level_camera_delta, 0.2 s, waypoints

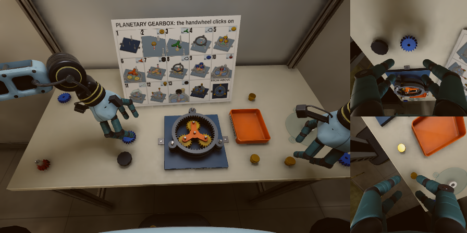R 336 404 176, -1 100 0, 47 0 88, 30, tips 18 -23 131, 19 23 132, -19 22 131, -19 -22 131. L -146 447 274, 37 93 -3, 7 0 100, 56, tips 18 36 131, 19 -36 131, -19 -36 131, -19 36 131. Base. Head -1 56. Camera 538, 0 83 56, 100 0 0

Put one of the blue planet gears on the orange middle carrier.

R500500500500500500499i500500500m500500500r500500500 L499512500500500500501t500500500i500500500m500500500r500500500 B500500500
